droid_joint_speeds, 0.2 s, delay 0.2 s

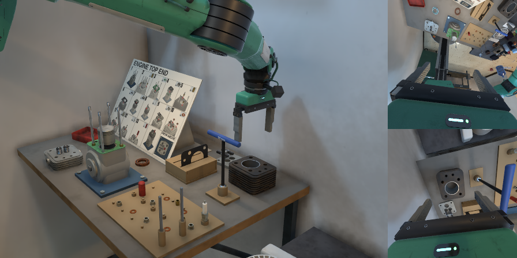R joints 59 54 -81 73 78 -70 -55, 616 -467 160, -2 1 -100, -96 27 2, 110. L joints 112 -3 -119 51 -27 103 -135, 603 -61 559, -55 -7 -83, -1 -100 9, 110. Torso joints 821. Base. Camera -348 -987 610, 74 56 -38, 60 -80 -1

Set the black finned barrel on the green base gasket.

[-0.16, -0.18, 0.01, -0.30, -0.02, 0.18, -0.12, 0.00, 0.00, 0.00, 0.00, 0.01, 0.00, -0.01, 0.00, 0.00, 0.000, 0.000, 0.000, 0.00]
